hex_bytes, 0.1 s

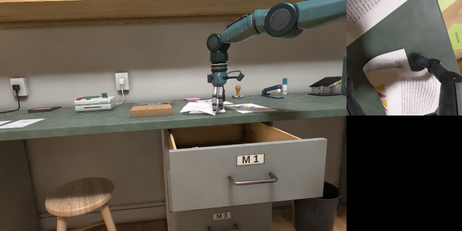R 174 121 823, 2 100 3, -38 4 -92, 106, tips 0 -80 112, 10 25 123, -10 56 123. Camera 336, -1 18 98, 100 5 0

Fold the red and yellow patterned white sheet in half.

8127F57AB7F37B78910578008418278008297FA8007E67FF
